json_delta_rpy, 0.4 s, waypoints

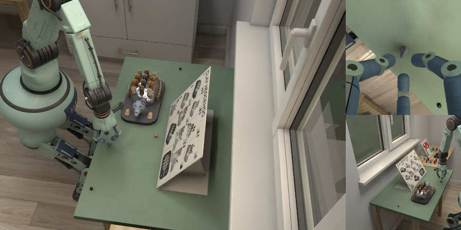R 252 -192 68, 0 0 -100, 41 -91 0, 26, tips 0 -21 147, 18 10 147, -18 11 146. Base. Camera 587 -961 1210, -6 62 -78, 99 13 2

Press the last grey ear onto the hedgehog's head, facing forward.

{"arm": {"position": {"x": -0.1, "y": -0.7, "z": -5.8}, "rotation": {"roll": -0.1, "pitch": 0.0, "yaw": -0.1}, "grip": 0.17, "thumb": {"thumb_x": 0.0, "thumb_y": 0.8, "thumb_z": 0.0}, "index": {"index_x": 0.2, "index_y": 0.0, "index_z": 0.0}, "middle": {"middle_x": 0.7, "middle_y": -0.7, "middle_z": -0.1}}, "base": {"forward": 0.1, "left": -0.2, "turn_left": 0.0}}
